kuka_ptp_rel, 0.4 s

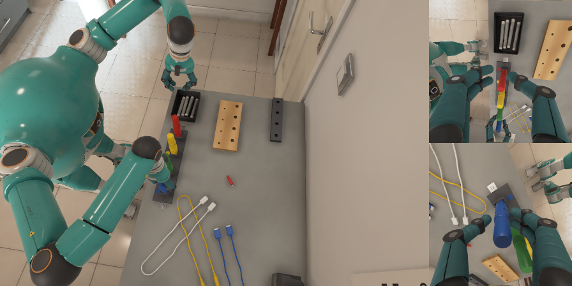R joints 127 76 -77 120 107 -90 -78, 439 -167 116, 0 0 -100, -88 48 0, 31, tips 0 -25 145, 12 24 147, -12 24 147. L joints 141 68 -78 103 -56 103 70, 439 141 224, -13 0 -99, 99 0 -13, 24, tips 0 21 145, 12 -20 146, -12 -20 146. Torso joints 330. Base. Camera 639 -433 948, -6 46 -89, 99 15 2

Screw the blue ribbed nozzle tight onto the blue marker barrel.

R: PTP_REL {A1 -2.98, A2 -1.00, A3 3.78, A4 -0.52, A5 -0.66, A6 -2.00, A7 -47.26}
R: GRIP(31.0)
L: GRIP(24.0)
